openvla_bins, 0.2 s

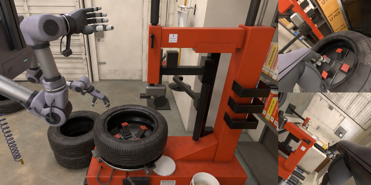R -115 -246 678, 95 -14 27, -30 -45 84, 96, tips 15 -12 123, 26 105 124, 5 106 125, -16 106 122, -40 102 103. L -294 107 1404, -1 89 46, -100 0 -1, 96, tips 15 12 123, 26 -105 124, 5 -106 125, -16 -106 122, -40 -102 103. Base. Camera 1732, 1 -89 -46

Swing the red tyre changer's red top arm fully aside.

128 128 128 128 128 128 255 128 128 128 128 128 128 128 128 128 128 128 128 128 128 128 128 128 128 128 128 128 255 128 128 128 128 128 128 128 128 128 128 128 128 128 128 128 140 139 136
